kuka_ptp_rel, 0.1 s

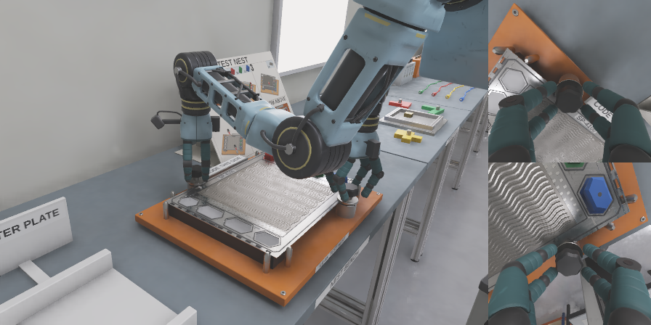R joints 75 -6 -117 105 69 -71 -136, 219 83 87, 0 0 -100, -28 -96 0, 32, tips 19 -24 131, 19 25 131, -19 25 131, -19 -25 131. L joints 14 9 4 93 8 -107 146, 465 303 86, 0 0 -100, 86 -51 0, 33, tips 19 25 131, 19 -25 131, -19 -25 131, -19 24 132. Torso joints 860. Base. Camera -183 688 449, 71 -57 -41, -61 -79 4

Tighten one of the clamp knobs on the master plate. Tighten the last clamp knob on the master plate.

R: PTP_REL {A1 -0.81, A2 0.53, A3 0.59, A4 0.08, A5 -0.61, A6 -0.79, A7 6.43}
R: GRIP(16.7)
L: PTP_REL {A1 0.01, A2 1.71, A3 -1.46, A4 -0.04, A5 2.14, A6 0.25, A7 -5.25}
L: GRIP(16.8)
